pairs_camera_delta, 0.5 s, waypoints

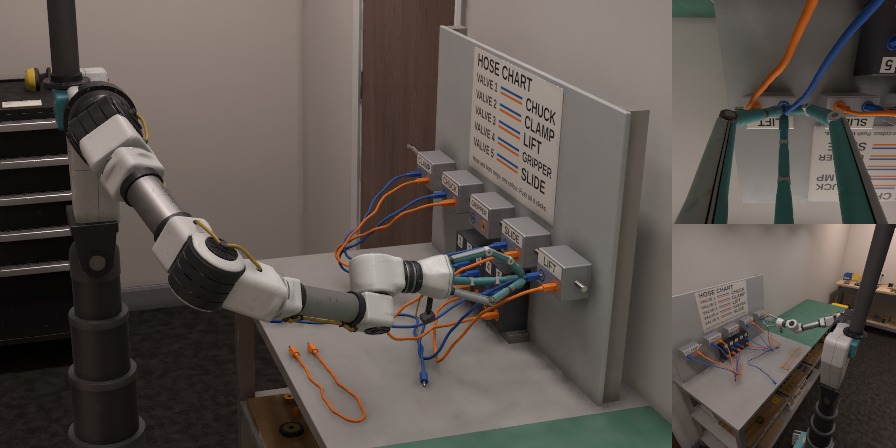R 340 101 2079, 95 2 31, -19 -76 63, 5, tips 0 -9 200, 9 5 200, -7 4 199. Base. Camera 1025, 1 -94 -34

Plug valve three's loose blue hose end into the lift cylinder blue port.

position x=+0 y=+0 z=-1 grip=-5 thumb thumb_x=+0 thumb_y=+3 thumb_z=+0 index index_x=-4 index_y=-2 index_z=+0 middle middle_x=+1 middle_y=-1 middle_z=+0 | base forward=+0 left=+0 turn_left=+0.0
